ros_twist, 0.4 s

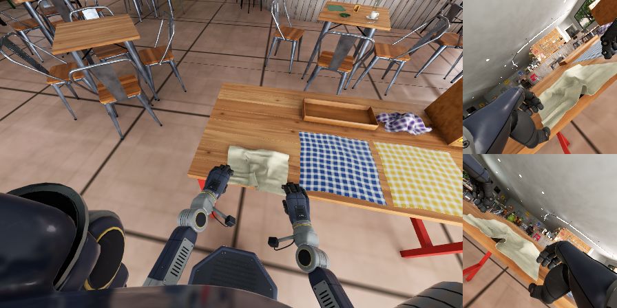R 400 -139 18, 65 14 -75, 73 16 67, 44, tips 15 18 124, 21 76 125, 4 76 125, -13 77 121, -28 79 109. L 414 93 31, 54 -12 -83, -81 18 -56, 38, tips 15 -22 124, 21 -74 125, 4 -76 125, -12 -75 122, -28 -77 109. Base. Head 12 54. Camera 102 14 661, 57 12 -81, 20 -98 0

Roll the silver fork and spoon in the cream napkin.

right_twist: {linear: {x: 0.005, y: 0.001, z: -0.032}, angular: {x: 0.02, y: -0.05, z: 0.00}}
right_gripper: {position: 0.047}
right_thumb: {thumb_x: 0.000, thumb_y: -0.003, thumb_z: 0.002}
right_index: {index_x: 0.000, index_y: 0.002, index_z: 0.000}
right_middle: {middle_x: 0.000, middle_y: 0.003, middle_z: 0.000}
right_ring: {ring_x: 0.000, ring_y: 0.003, ring_z: 0.000}
right_little: {little_x: 0.000, little_y: 0.003, little_z: 0.000}
left_twist: {linear: {x: -0.008, y: 0.003, z: -0.057}, angular: {x: -0.04, y: -0.23, z: 0.00}}
left_gripper: {position: 0.041}
left_thumb: {thumb_x: 0.000, thumb_y: 0.007, thumb_z: 0.003}
left_index: {index_x: 0.000, index_y: -0.003, index_z: 0.000}
left_middle: {middle_x: 0.000, middle_y: 0.003, middle_z: 0.000}
left_ring: {ring_x: 0.000, ring_y: 0.000, ring_z: 0.000}
left_little: {little_x: 0.000, little_y: -0.003, little_z: 0.000}
cmd_vel: {linear: {x: 0.000, y: 0.000}, angular: {z: 0.000}}
head: {pan: 0.00, tilt: 0.00}
